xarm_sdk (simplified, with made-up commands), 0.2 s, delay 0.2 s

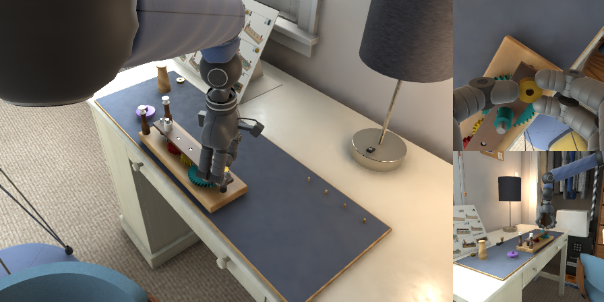R 667 -392 95, 0 0 -100, -76 -65 0, 14, tips 0 -21 158, 15 16 160, -15 16 160. Base. Camera 403 -949 701, 33 67 -66, 89 -45 -1
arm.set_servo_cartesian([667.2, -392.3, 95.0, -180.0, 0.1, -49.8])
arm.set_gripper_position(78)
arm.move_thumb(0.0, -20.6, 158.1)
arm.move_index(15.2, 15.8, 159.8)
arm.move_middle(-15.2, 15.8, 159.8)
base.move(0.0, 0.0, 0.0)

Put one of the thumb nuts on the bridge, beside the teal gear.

arm.set_servo_cartesian([667.1, -392.2, 80.2, -180.0, 0.1, -49.8])
arm.set_gripper_position(3)
arm.move_thumb(0.0, -15.7, 156.0)
arm.move_index(15.2, 11.0, 157.8)
arm.move_middle(-15.2, 11.2, 157.8)
